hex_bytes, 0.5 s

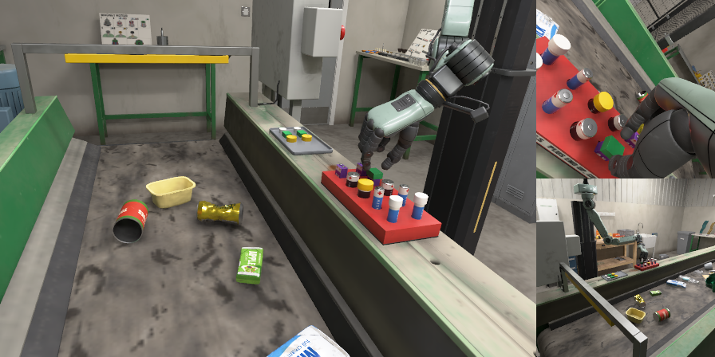R 255 311 793, -11 96 27, -96 -4 -27, 15, tips 20 33 149, 20 80 150, 8 54 86, -13 48 79. Base. Camera 590, 2 41 91, 100 -5 0

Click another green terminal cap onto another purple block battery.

7BF7FC714800800800DFC8008008008008008007FE7FA81D800800800800800800
